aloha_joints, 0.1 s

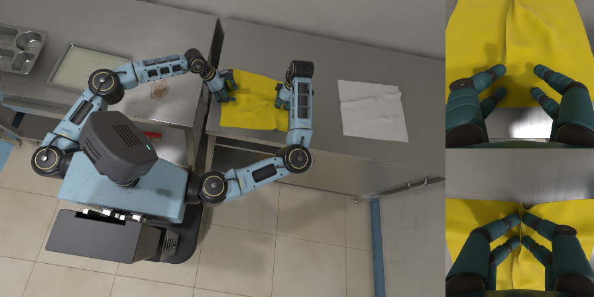R joints 89 65 -75 74 -94 104 9, 508 -461 916, 0 0 -100, -100 2 0, 0, tips 19 -6 131, 19 10 130, -19 9 131, -19 -7 131. L joints 97 -11 -95 52 -57 53 -126, 501 -246 926, 0 -67 -74, -100 0 0, 36, tips 19 26 131, 19 -26 131, -19 -28 131, -19 24 131. Torso joints 571. Camera -83 -220 1822, 36 -3 -93, 16 -98 9
[1.697, -0.184, -1.665, 0.904, -0.993, 0.921, -2.206, 0.32, 0.019, 0.026, 0.131, 0.019, -0.026, 0.131, -0.019, -0.028, 0.131, -0.019, 0.024, 0.131, 1.561, 1.139, -1.306, 1.289, -1.648, 1.812, 0.163, 0.00, 0.019, -0.006, 0.131, 0.019, 0.010, 0.130, -0.019, 0.009, 0.131, -0.019, -0.007, 0.131, 0.571]

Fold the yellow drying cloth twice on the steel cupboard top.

[1.690, -0.191, -1.668, 0.896, -0.995, 0.919, -2.210, 0.26, 0.019, 0.021, 0.131, 0.019, -0.021, 0.131, -0.019, -0.019, 0.131, -0.019, 0.021, 0.132, 1.557, 1.137, -1.309, 1.284, -1.650, 1.808, 0.160, 0.00, 0.019, 0.013, 0.120, 0.019, -0.017, 0.115, -0.019, -0.020, 0.112, -0.019, 0.022, 0.112, 0.571]
